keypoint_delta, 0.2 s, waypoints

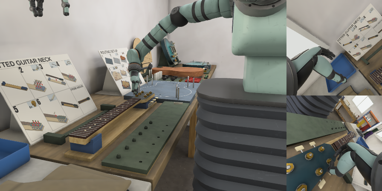R -36 272 1132, 0 100 0, -8 0 -100, 8, tips 15 25 90, 15 54 92, 5 36 62. L -227 -60 631, 0 100 0, 94 0 -34, 70, tips 12 2 105, 18 -80 105, 3 -81 105. Base. Camera 329, 0 24 97, 100 0 0

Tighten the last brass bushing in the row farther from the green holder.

R500509501500499495501499504t499500500i500501500m500500500 L499500500502500501502500500t500499500i500500500m500500500 B500500500
